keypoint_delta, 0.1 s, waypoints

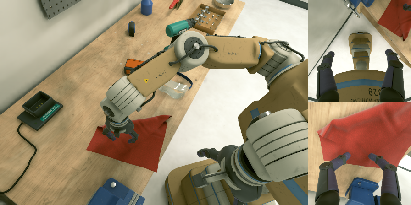R -65 664 281, 0 100 -2, 99 0 -13, 45, tips 0 -31 146, 0 30 146. L 173 432 83, 0 100 0, -27 0 96, 126, tips 0 75 146, 0 -74 147. Camera 709, 7 82 56, 100 -9 0

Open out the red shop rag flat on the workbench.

R503522495497500503506499504t500500500i500500500 L500500500500500500500500500
